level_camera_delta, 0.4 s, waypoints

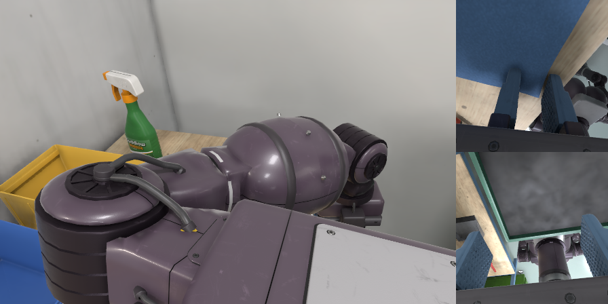R 588 299 365, 0 100 0, 93 0 -36, 94. L 144 472 396, -1 100 1, 100 1 -8, 25. Camera 1385, -6 57 82, 99 11 0

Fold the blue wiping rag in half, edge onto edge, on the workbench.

R499499500500500500500 L491504500499500500475
